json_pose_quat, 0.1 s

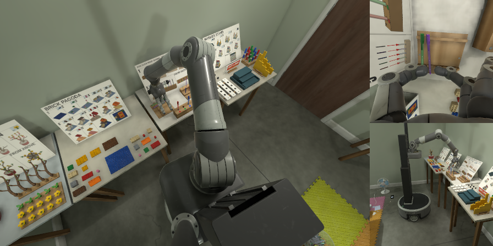R 709 13 861, 8 0 -100, -98 -18 -8, 12, tips 0 -19 158, 30 123 158, 0 17 160, -30 119 162. Base. Head -25 60. Camera 1 128 1706, 45 -21 -87, -42 -91 0
{"arm": {"position": [0.709, 0.013, 0.861], "rotation": [0.025, -0.769, 0.638, -0.034], "gripper": 0.012, "thumb": [0.000, -0.019, 0.158], "index": [0.030, 0.123, 0.158], "middle": [0.000, 0.017, 0.160], "ring": [-0.030, 0.119, 0.162]}, "base": [0.000, 0.000, 0.000], "head": [-0.436, 1.046]}

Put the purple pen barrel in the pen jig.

{"arm": {"position": [0.713, 0.013, 0.833], "rotation": [0.029, -0.768, 0.640, -0.030], "gripper": 0.013, "index": [0.030, 0.125, 0.157], "ring": [-0.030, 0.124, 0.157]}}
